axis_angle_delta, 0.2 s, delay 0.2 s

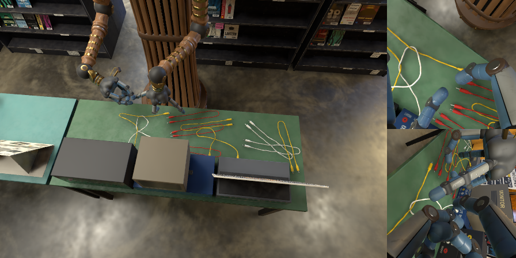R 461 -109 953, 31 86 -40, 87 -8 49, 0, tips 0 16 155, 17 0 179, 0 -24 111, -17 0 179. L 453 41 897, 2 -13 -99, -98 18 -5, 25, tips 0 22 163, 144 0 160, 0 -22 163, -146 0 157. Base. Camera 1104 346 2061, -41 -7 -91, -11 99 -3

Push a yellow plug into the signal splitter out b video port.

right position: 0.0 0.0 0.0; thumb: 0.0 0.4 -0.5; index: 0.0 -0.1 0.0; middle: 0.0 -0.2 0.2; ring: 0.0 0.0 -0.1
left position: -1.1 -0.5 -2.3; rotation: 0.39 0.15 0.91 15.2; gripper: 2.5; thumb: 0.0 0.0 0.0; index: 0.3 0.0 -0.3; middle: 0.0 0.0 -0.1
